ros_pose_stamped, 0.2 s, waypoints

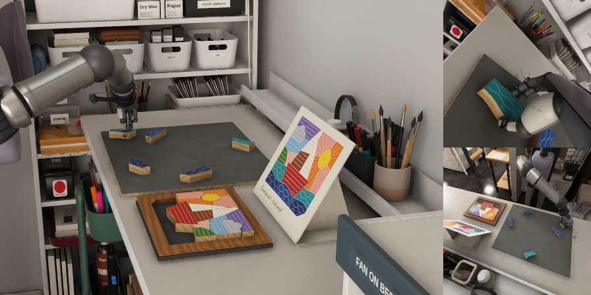R 431 293 29, 0 0 -100, 33 94 0, 33, tips 13 16 104, 20 62 105, 5 62 105, -8 34 52. Base. Camera 139 -1770 675, 26 91 -32, 96 -27 0
pose: {position: {x: 0.4315, y: 0.2929, z: 0.0287}, orientation: {x: 0.168, y: 0.986, z: -0.001, w: 0.002}}
gripper: {position: 0.0329}
thumb: {thumb_x: 0.0129, thumb_y: 0.0165, thumb_z: 0.1041}
index: {index_x: 0.0200, index_y: 0.0619, index_z: 0.1051}
middle: {middle_x: 0.0053, middle_y: 0.0622, middle_z: 0.1050}
ring: {ring_x: -0.0082, ring_y: 0.0338, ring_z: 0.0521}
base: {forward: 0.0000, left: 0.0000, turn_left: 0.000}

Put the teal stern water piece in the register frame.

pose: {position: {x: 0.4315, y: 0.2928, z: 0.0288}, orientation: {x: 0.168, y: 0.986, z: 0.000, w: 0.001}}
gripper: {position: 0.0181}
thumb: {thumb_x: 0.0129, thumb_y: 0.0275, thumb_z: 0.1021}
index: {index_x: 0.0196, index_y: 0.0561, index_z: 0.1049}
middle: {middle_x: 0.0052, middle_y: 0.0573, middle_z: 0.1035}
ring: {ring_x: -0.0082, ring_y: 0.0338, ring_z: 0.0501}
